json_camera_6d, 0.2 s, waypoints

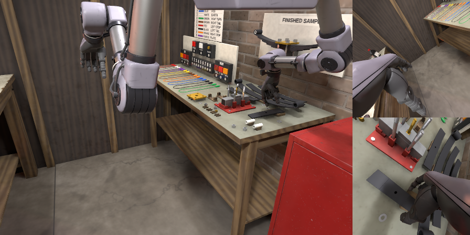R 484 -76 1191, 29 96 -4, -18 10 98, 43, tips 15 7 125, 24 85 126, 5 44 74, -11 40 66, -27 37 59. L -283 -171 888, 1 91 42, 45 37 -81, 96, tips 15 12 123, 26 -105 124, 5 -106 125, -16 -106 122, -40 -102 103. Base. Camera 1353, -1 -91 -41
{"right": {"position": [0.484, -0.076, 1.191], "rotation": [-0.940, 0.275, -0.201, -0.181, 0.097, 0.979], "gripper": 0.043, "thumb": [0.015, 0.007, 0.125], "index": [0.024, 0.085, 0.126], "middle": [0.005, 0.044, 0.074], "ring": [-0.011, 0.040, 0.066], "little": [-0.027, 0.037, 0.059]}, "left": {"position": [-0.283, -0.171, 0.888], "rotation": [0.891, -0.195, 0.410, 0.454, 0.367, -0.812], "gripper": 0.096, "thumb": [0.015, 0.012, 0.123], "index": [0.026, -0.105, 0.124], "middle": [0.005, -0.106, 0.125], "ring": [-0.016, -0.106, 0.122], "little": [-0.040, -0.102, 0.103]}, "base": [0.000, 0.000, 0.000]}

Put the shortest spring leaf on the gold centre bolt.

{"right": {"position": [0.480, -0.068, 1.188], "rotation": [-0.952, 0.295, -0.076, -0.157, -0.259, 0.953], "gripper": 0.039, "thumb": [0.015, 0.009, 0.125], "index": [0.024, 0.082, 0.126], "middle": [0.005, 0.044, 0.074], "ring": [-0.011, 0.040, 0.066], "little": [-0.027, 0.037, 0.059]}, "left": {"position": [-0.284, -0.171, 0.888], "rotation": [0.891, -0.193, 0.412, 0.454, 0.367, -0.812], "gripper": 0.096, "thumb": [0.015, 0.012, 0.123], "index": [0.026, -0.105, 0.124], "middle": [0.005, -0.106, 0.125], "ring": [-0.016, -0.106, 0.122], "little": [-0.040, -0.102, 0.103]}, "base": [0.000, 0.000, 0.000]}
